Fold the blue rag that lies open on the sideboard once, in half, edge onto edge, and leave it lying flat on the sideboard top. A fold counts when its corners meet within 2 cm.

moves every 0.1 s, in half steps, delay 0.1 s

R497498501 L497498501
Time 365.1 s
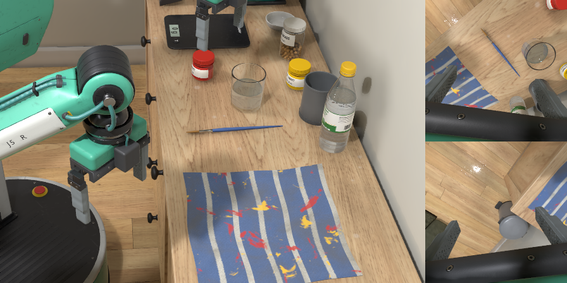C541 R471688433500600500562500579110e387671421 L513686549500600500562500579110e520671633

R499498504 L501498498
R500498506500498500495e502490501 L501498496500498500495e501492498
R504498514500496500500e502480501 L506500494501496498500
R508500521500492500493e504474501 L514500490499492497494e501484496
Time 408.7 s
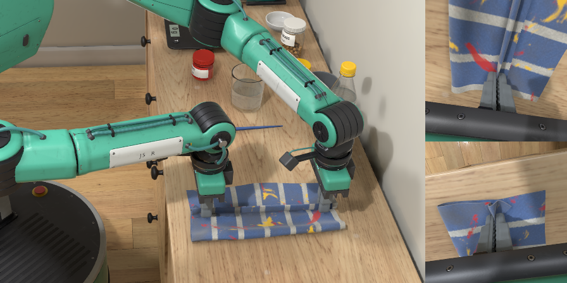C541 R508747483500600500486500599002e422683449 L567747489504600501486500599002e509682563

R496502505500500500510 L496502505500500500512
hold
R496502505499500502504 L496502505500500500504
L496502505
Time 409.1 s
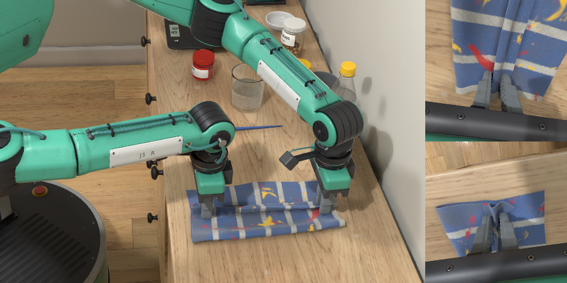C541 R508747483500600499486501599012e421683449 L567747489503600501486500599014e510682564

R496502505500500500506 L496502507500502500506
R496502505 L496502507
R496502505502500501505 L498502508500500500506
R498504506
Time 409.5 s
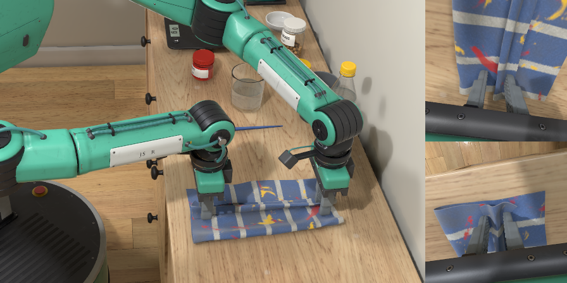C541 R508747484500600499486501599026e422683449 L567747490503600501486500599031e511683565

R498504506500500500505 L496502507500500500506
R496502507 L496502507
R496502507500500500506 L498502508500500500506
R496502507
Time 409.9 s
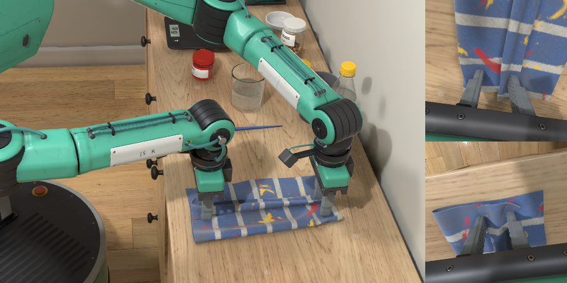C541 R508747485500600500486500599037e422683450 L567747491503600501486500599043e511683566

R496502505500500500505 L496504505500500500506
R496502505
R496502505499498502505 L496502505500500500507
R498502508
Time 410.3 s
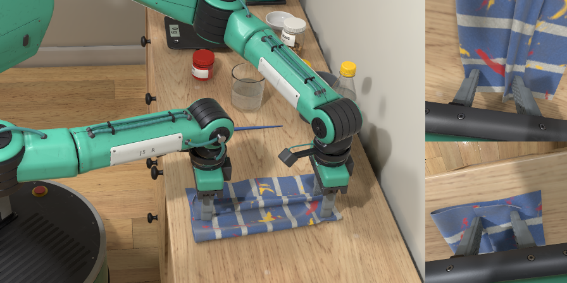C541 R508747486500600500486501599046e422683450 L567747491503600501486500599055e512683567

R498502506500500500500 L498502506
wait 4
L497504503
L497506503
L497506503502500501505
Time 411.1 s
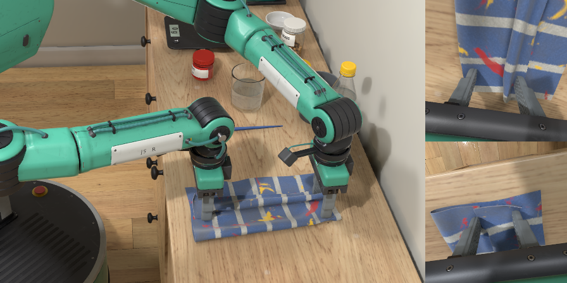C541 R508747486500600499486501599046e422683450 L567747492503600501486500599055e512683568

L498506506
L497506510500500500507
L496506511
L495506509500500500505
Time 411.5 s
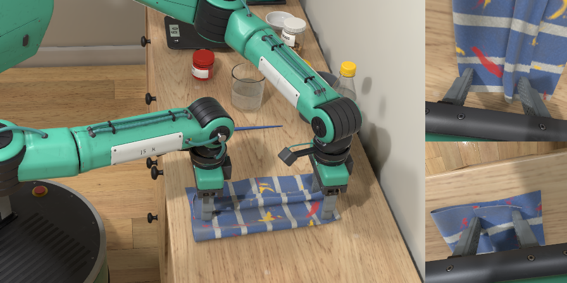C541 R508747486500600500486501599046e422684450 L567747492503600501486500599065e512683568

L496506507
L496506507502500501505
L497504510
L497504510
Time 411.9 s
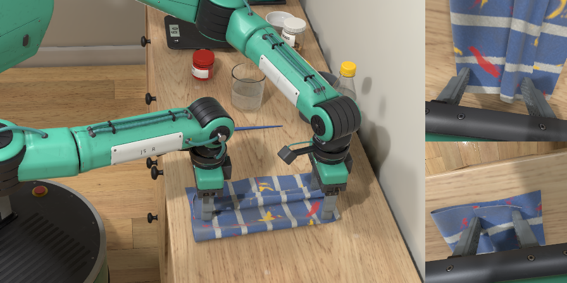C541 R508747486500600499486501599046e422684450 L567747493503600501486499599075e513683570

L495504509
hold
hold
hold
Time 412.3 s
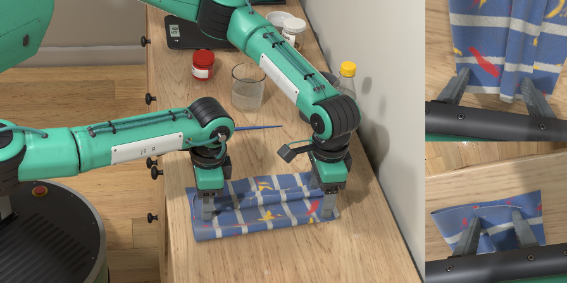C541 R508747486500600499486501599046e422684450 L566747494503600501486500599075e514683572

L496504505501500498505
L498504508501500498510e501498498
L497504510
L495504509502500501505
L495504509
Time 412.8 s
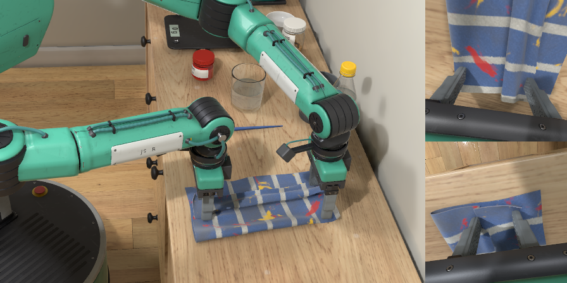C541 R508747486500600499486501599046e422684450 L566747495504600501486500599085e514683573

L496504507502502501505
L497504510
L497504510500500500505
L497504510
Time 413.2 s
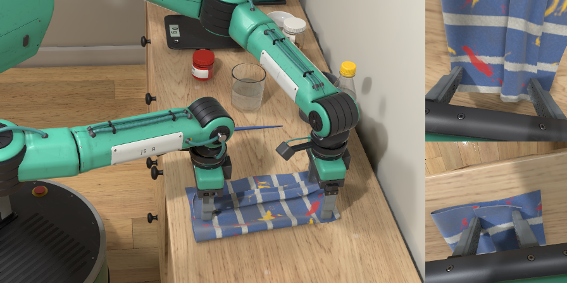C541 R508747486500600499486501599046e422684450 L566747496503600501486499599095e515683575

L498504508502500501505
R497502501 L497504510
L497504510503500499506
L497504510
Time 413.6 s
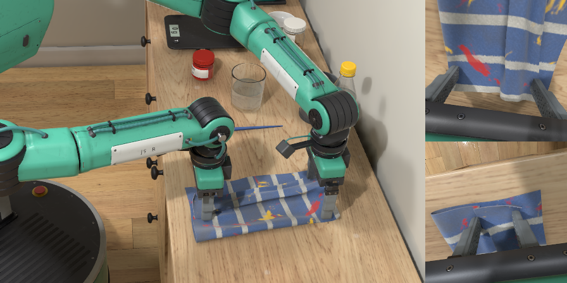C541 R508747486500600500486501599046e422684450 L566747497503600501486500599104e515683576

L496504507
hold
hold
L497504503
